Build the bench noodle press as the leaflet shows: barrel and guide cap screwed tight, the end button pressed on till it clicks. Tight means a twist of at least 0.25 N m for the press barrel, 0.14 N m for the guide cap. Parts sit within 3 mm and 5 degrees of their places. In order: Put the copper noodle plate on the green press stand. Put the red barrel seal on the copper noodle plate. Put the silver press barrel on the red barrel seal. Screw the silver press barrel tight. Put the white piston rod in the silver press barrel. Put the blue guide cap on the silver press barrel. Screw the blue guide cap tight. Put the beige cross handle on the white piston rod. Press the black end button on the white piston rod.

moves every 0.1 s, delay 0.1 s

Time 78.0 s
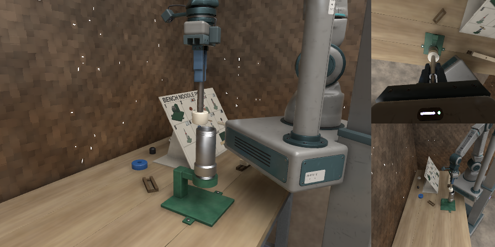C514 R508509410499600500534500594016e582404426

hold
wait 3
R502499500
R504500499
R505501499
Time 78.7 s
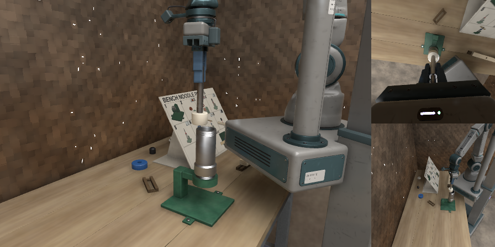C514 R508509410500600500534500594016e582404426

R505501498
R505501498
R506501498
R506501499
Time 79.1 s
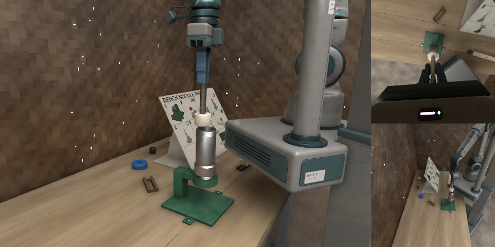C514 R510510409499600500534500594016e583404425

R505501499
R504501499
R502503499
R501504500
